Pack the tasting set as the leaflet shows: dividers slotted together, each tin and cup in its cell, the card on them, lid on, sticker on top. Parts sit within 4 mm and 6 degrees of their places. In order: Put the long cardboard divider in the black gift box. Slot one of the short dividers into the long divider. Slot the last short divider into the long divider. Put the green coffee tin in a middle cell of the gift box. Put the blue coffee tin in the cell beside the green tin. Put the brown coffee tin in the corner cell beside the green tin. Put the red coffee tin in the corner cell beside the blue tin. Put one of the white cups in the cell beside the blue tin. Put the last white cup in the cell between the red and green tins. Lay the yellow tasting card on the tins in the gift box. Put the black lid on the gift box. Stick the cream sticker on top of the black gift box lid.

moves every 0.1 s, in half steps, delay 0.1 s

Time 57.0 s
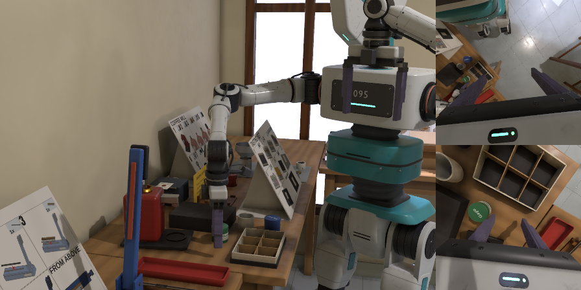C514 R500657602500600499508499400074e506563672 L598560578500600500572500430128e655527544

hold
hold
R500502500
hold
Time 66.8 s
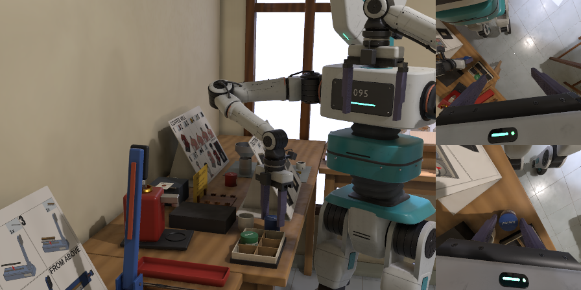C514 R543657640501600499557499418066e502563697 L598560578500600500572500430128e655526544

hold
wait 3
R500478496
R497454488500502500500
R496436471
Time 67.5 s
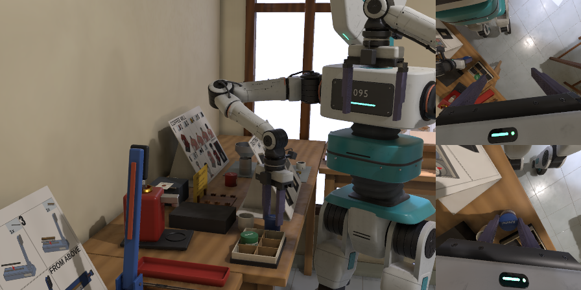C514 R543655639501600499557499418051e502563697 L598560578500600500572500430128e655526544

R493428455500502500500
R491432438500504500500
R490444427500504500500
R488468413500504500500
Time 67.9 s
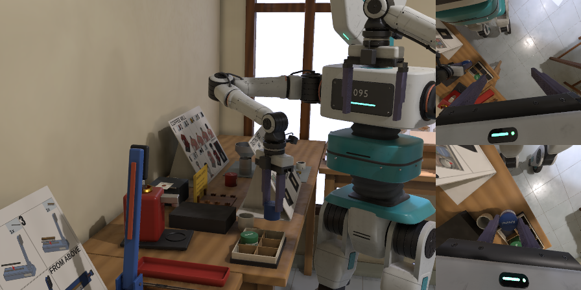C514 R542641630501600499555499417051e502556691 L598560578500600500572500430128e655526544

R487490401500504500500
R487508401500504500500
R489520411497504501500
R490528440
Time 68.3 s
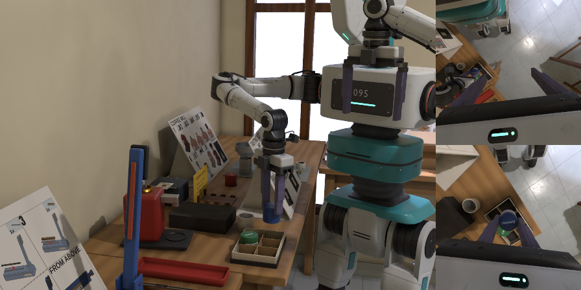C514 R540637609501600500553500415051e505555674 L598560578500600500572500430128e655526544

R492530470497502501500
R494520489
hold
hold
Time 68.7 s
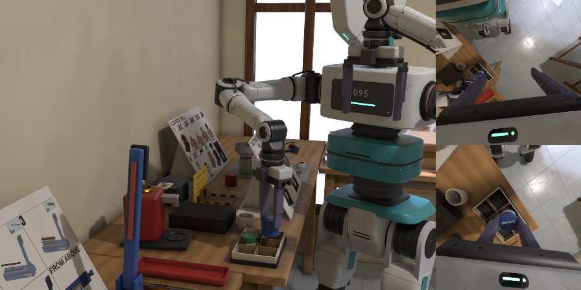C514 R538643600501600499551499414051e508559667 L598560578500600500572500430128e655526544

hold
hold
R500514500
R500526500
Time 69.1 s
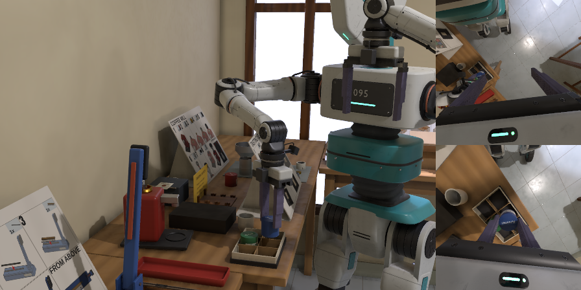C514 R538643600501600499551498414051e508559668 L598560578500600500572500430128e655526544

R500536500
R500538500
R500538500
R498536499
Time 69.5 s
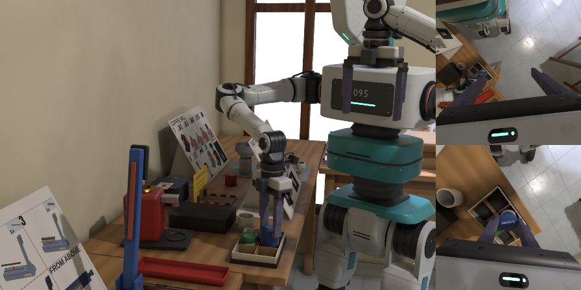C514 R538651601501600499551499414051e508562667 L598560578500600500572500430128e655526544

R500528500
R500518500500498500514
R500508500500498500507
R500502500
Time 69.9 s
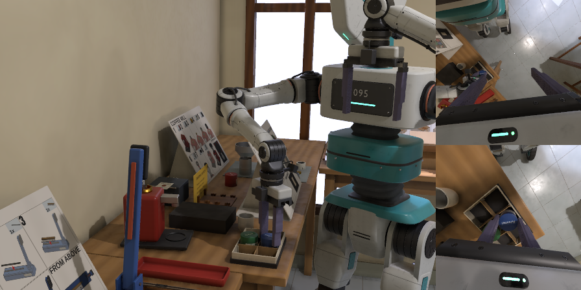C514 R538657601501600499552499415051e509566666 L598560578500600500572500430128e655526544

hold
hold
hold
hold
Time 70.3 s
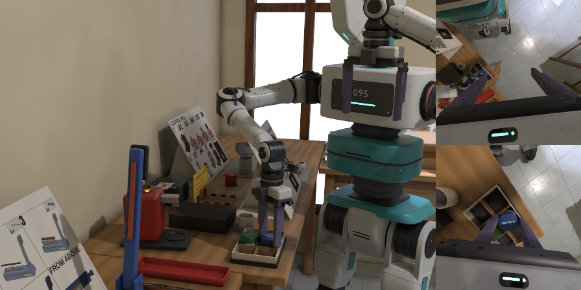C514 R538657601501600499552499415058e509566666 L598560578500600500572500430128e655526544

hold
R499472502500502500500 L500496500
R493452506500506500516
R475456521500518500500
R455470539500532500500
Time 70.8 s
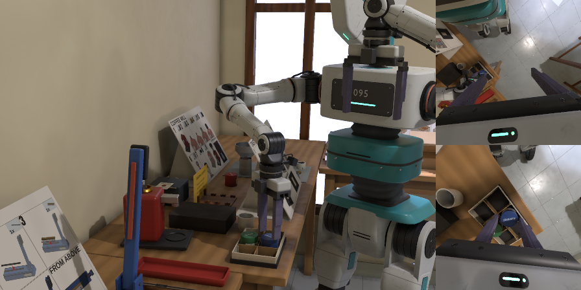C514 R537650602501600499549499413058e508563667 L598560578500600500572500430128e655526544

R436482552500544500500
R423492561502552501500
R418498568502554501500
R420498568500554500500
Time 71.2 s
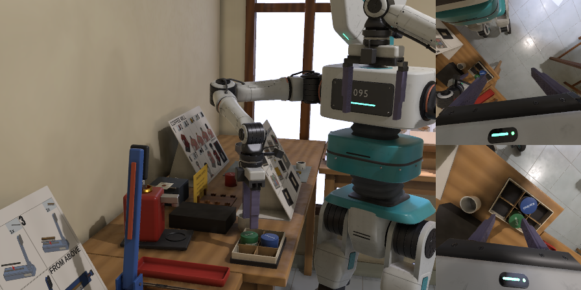C514 R522646614500600499516499401074e503560682 L598560578500600500572500430128e655526544

R420498568500554500500
R421500569501556498500e499492572
R421500569502556501500
R421496569502554501500
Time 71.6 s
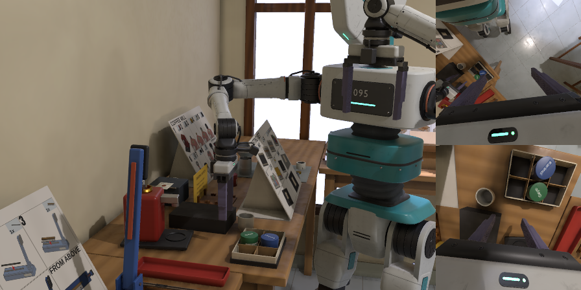C514 R504646629500600499473499404074e502560700 L598560578500600500572500430128e655526544

R421496569500554500500
R422498567500554500500
R420500567502554501500
R419500566502554501500
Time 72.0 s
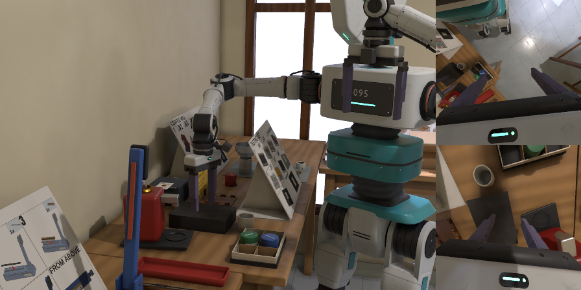C514 R486646644500600499436499423074e503559714 L598560578500600500572500430128e655526544

R420500567500554500500
R422500567500556500500
R421498565501556503500e506494516
R420494562501554503500
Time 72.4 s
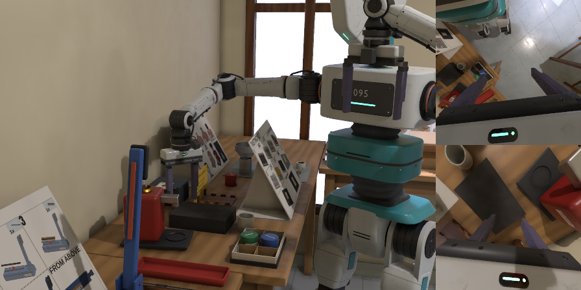C514 R469646659500600499410500457074e505560721 L598560578500600500572500430128e655526544

R419494564502554501500
R422498567502554501500
R427498563499550502500
R432500556499546502500
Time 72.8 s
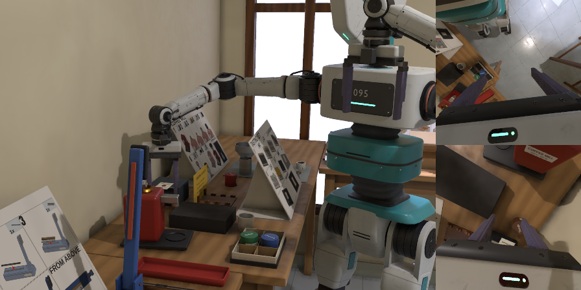C514 R451645673500600500400500497074e505560721 L598560578500600500572500430128e655526544

R452512537501532503500
R474524519502516501500
R488518507502506501500
hold
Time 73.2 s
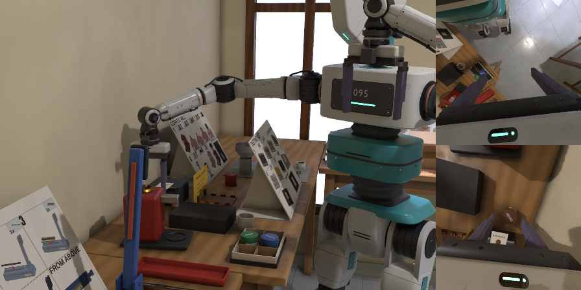C514 R442647680500600500402500518074e504562718 L598560578500600500572500430128e655526544

hold
hold
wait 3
R500502500
R500506500
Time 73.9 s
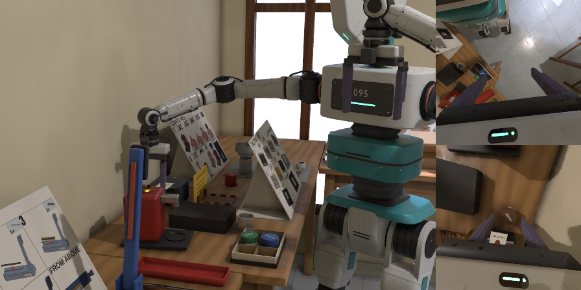C514 R442648681499600501402499518074e504562717 L598560578500600500572500430128e655526544

hold
hold
hold
R499522497e503518499 L500504500
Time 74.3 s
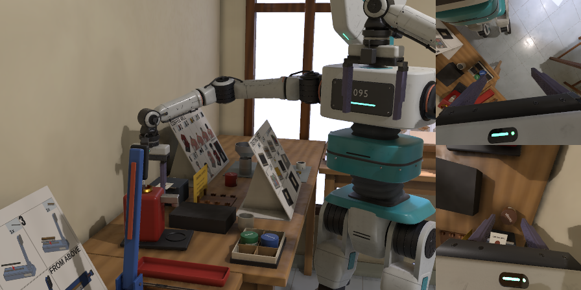C514 R442649681499600501402499518074e504562717 L598560578500600500572500430128e655526544

R500540496e498524490
R499542497500500500500
R499532497
R500520500
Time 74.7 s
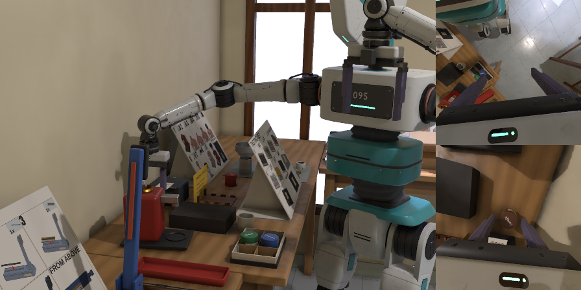C514 R442655680499600501402499518074e504566715 L598560578500600500572500431128e655527544

hold
R500500500
R500500500500500500470
R500500500
hold
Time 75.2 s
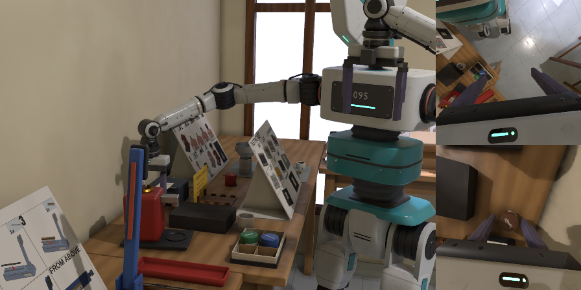C514 R442658680499600501402499518074e504567714 L598560578500600500572500430128e655527544

hold
hold
hold
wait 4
R500496500
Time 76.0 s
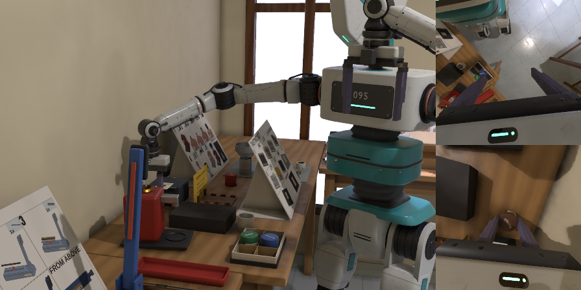C514 R442658680499600500402499518051e504567714 L598560578500600500572500430128e655527544

hold
hold
hold
R504478495500498500500
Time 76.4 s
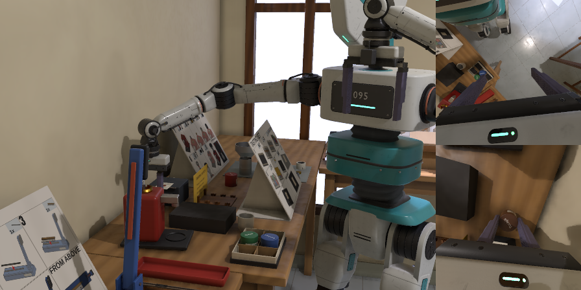C514 R442657680499600501402499518051e504567715 L598560578500600500572500430128e655527544

R514458484500496500500
R532450460500492500500
R551454438500486500500
R561456427500482500500
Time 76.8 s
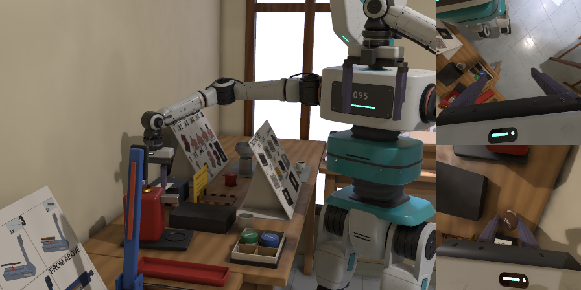C514 R447649674498600500401498513051e504564718 L598560578500600500572500430128e655527544

R562456428499482497500
R567458428499482497500
R568464426501482498500
R569474424501482498500e491488476
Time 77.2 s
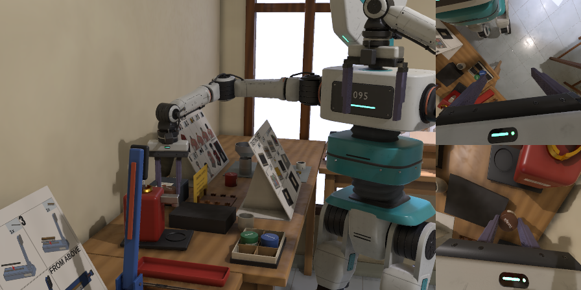C514 R461639658498600500400498499051e505560718 L598560578500600500572500430128e655527544

R569484422499482497500e494488466
R569492422498482499500e492492461
R572498421500482500500e492496452
R573500419500482500500
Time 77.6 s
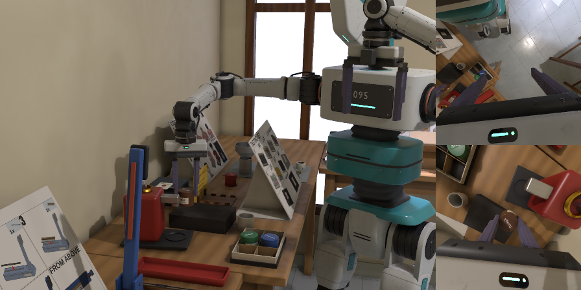C514 R477636641498600500401498485051e503558711 L598560578500600500572500431128e655527544

R570500416498482499500
R569502418499482497500
R569502419501480498500
R569504419500482500500
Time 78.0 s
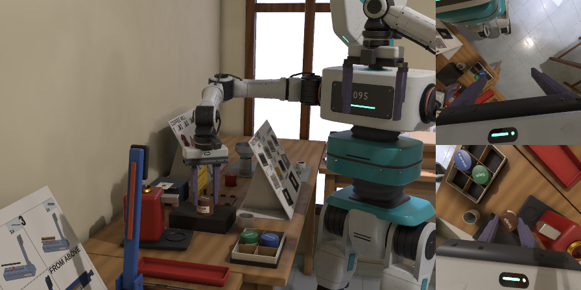C514 R493637623499600500404499471051e502558698 L598560578500600500572500430128e655527544

R569508419497482501500
R569510419498482499500e512504426
R566512420498482499500e518502420
R562512423500482500500
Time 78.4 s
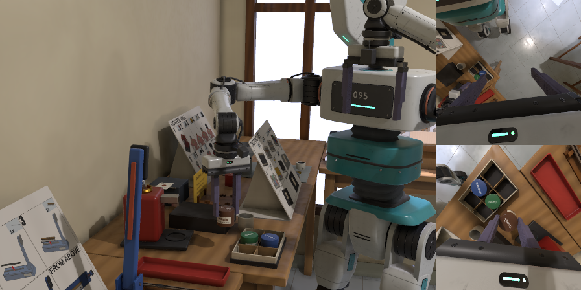C514 R506638607499600500408499460051e504559681 L598560578500600500572500430128e655527544

R557510430500484500500
R542514449498488499500
R524522472497494501500
R510516489
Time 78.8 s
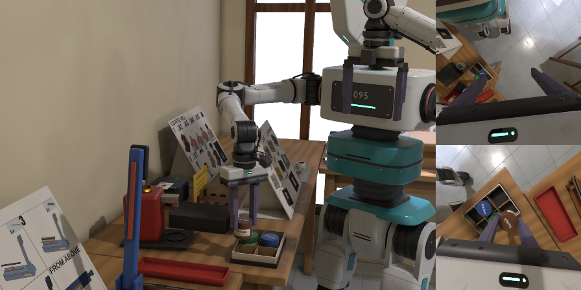C514 R519642592499600500414499449051e509561665 L598560578500600500572500430128e655527544

hold
hold
hold
hold
R502512496
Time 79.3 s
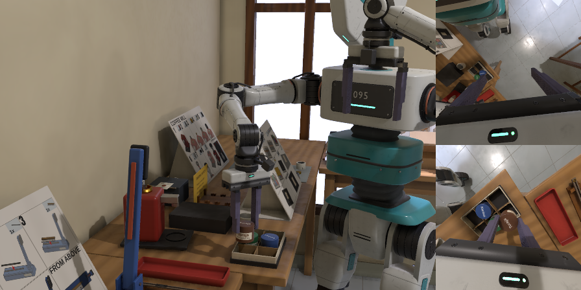C514 R520643591499600499414499449051e509562664 L598560578500600500572500430128e655527544

R503526495
R502534496
R501536498
R502538501
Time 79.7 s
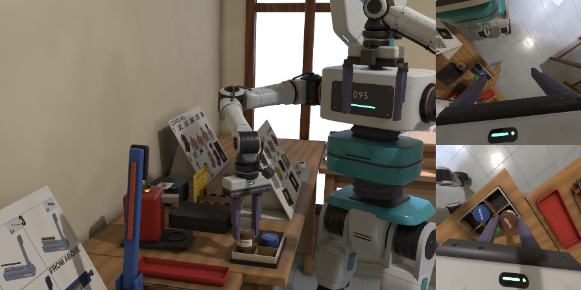C514 R520649590499600500414499449051e510564662 L598560578500600500572500430128e655527544

R500536500
R500528500
R500518500500500500514
R500508500500500500507
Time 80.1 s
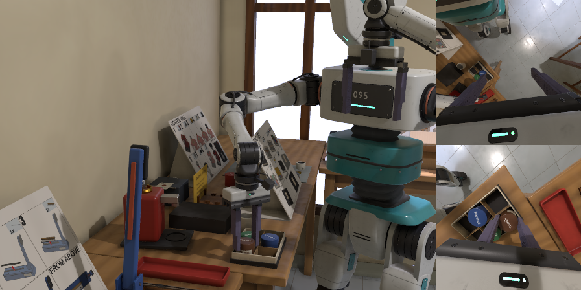C514 R520656590499600500414499449051e511568662 L598560578500600500572500430128e655527544

hold
hold
hold
R500500500
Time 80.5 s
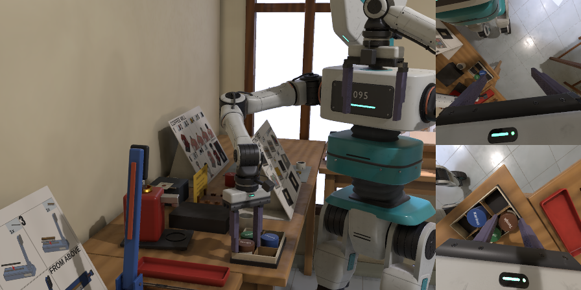C514 R520657590499600500414499449058e511569661 L598560578500600500572500430128e655527544

hold
hold
R500482500
R500460500
R500448500
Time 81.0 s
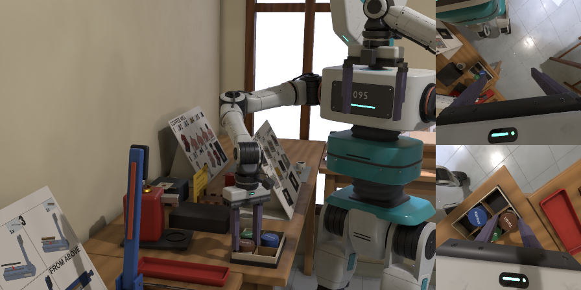C514 R520654590499600499414499449058e511568662 L598560578500600500572500430128e655527544

R497446501
R500454500
R500466500
R500482500
